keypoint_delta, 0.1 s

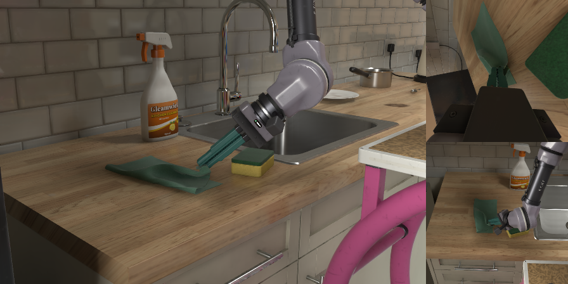R -15 289 890, -77 64 -1, 64 77 2, 2. Camera 1236, 0 27 96, 100 0 0

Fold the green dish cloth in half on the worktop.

R483476506499499497505506499
